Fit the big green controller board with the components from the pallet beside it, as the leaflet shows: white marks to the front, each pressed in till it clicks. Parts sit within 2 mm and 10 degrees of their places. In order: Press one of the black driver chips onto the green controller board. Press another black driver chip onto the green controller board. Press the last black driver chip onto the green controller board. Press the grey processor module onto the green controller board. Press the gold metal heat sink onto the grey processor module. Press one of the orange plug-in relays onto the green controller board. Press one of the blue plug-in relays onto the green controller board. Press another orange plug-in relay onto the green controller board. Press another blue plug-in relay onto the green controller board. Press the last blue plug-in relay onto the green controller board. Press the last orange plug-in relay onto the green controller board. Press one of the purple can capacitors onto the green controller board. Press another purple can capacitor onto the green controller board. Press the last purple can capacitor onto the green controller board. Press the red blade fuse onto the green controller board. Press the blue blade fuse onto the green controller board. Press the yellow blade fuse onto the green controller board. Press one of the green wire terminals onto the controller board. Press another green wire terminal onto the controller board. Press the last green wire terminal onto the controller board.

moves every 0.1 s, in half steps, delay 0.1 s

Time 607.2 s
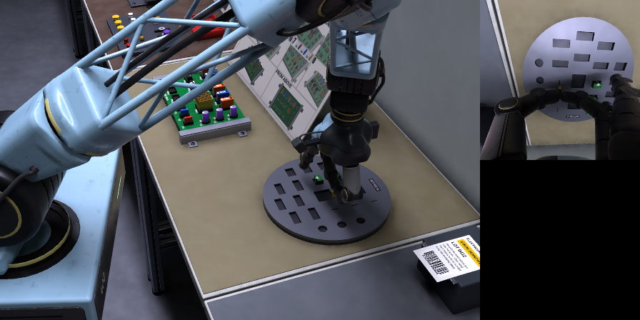C538 R550710500499600503471497596000t500488658i530599675m500510660r470597675e526559418

R466468534i500497501r500498501
R443472554500498500500
R430482570
R424486577i500497501
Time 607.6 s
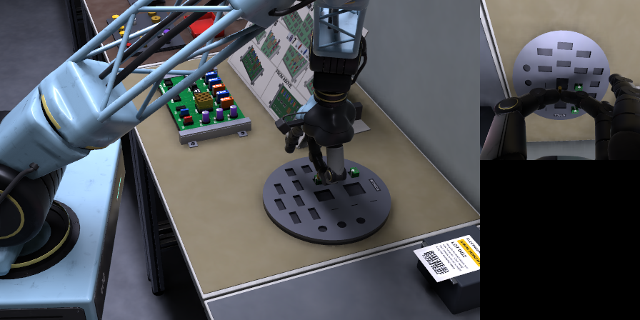C538 R539703511500600503470497595000t500488658i530597675m500510660r470595676e521554427

R423490579e488494566
R423494579500498500500e491500566
R423496579
R423498579502498501500
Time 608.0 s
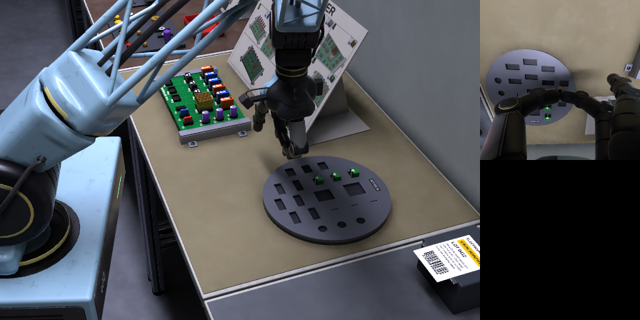C538 R524702526500600503469497595000t500488658i530595676m500510660r470595676e519553438

R423498579502498501500
R423500579
R423500579500498500500
R423500579e480516573
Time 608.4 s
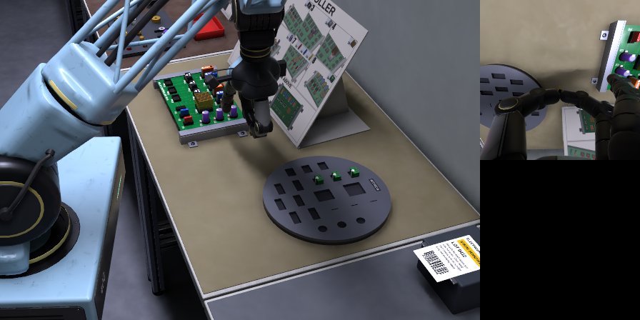C538 R507702544499600503469497595000t500488658i530594676m500510660r470595676e515554454

R421500577500498500500e482520571
R423502579
R421506580500498500500
R421508580
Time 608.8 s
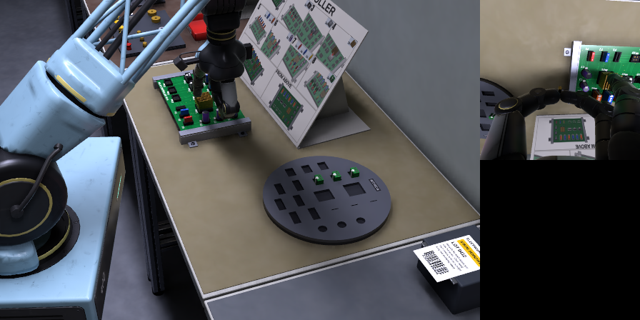C538 R490702561500600502467498595000t500488658i530594676m500510660r470595676e511557470

R424508577502498501500
R427512574
R434518565e473532563
R445524553e476532556
